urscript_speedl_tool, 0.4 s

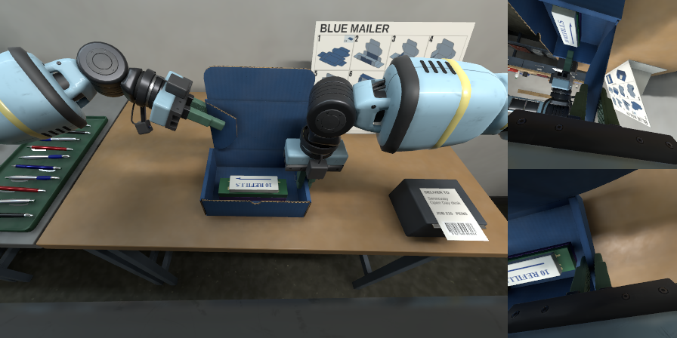R 117 407 275, -1 100 0, 100 1 -1, 9. L -74 289 356, 86 50 -1, 0 1 100, 17. Base. Head -1 52. Camera 1316, 0 79 61, 100 0 0

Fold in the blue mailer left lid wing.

speedl(in_tool([0.000, 0.000, 0.000, 0.00, 0.00, 0.00]), a=5) # right
rq_move(255) # right
speedl(in_tool([0.000, 0.014, 0.001, -0.02, -0.01, -0.01]), a=5) # left
rq_move(244) # left
set_base([0.000, 0.000, 0.000])
set_head([0.00, 0.00])
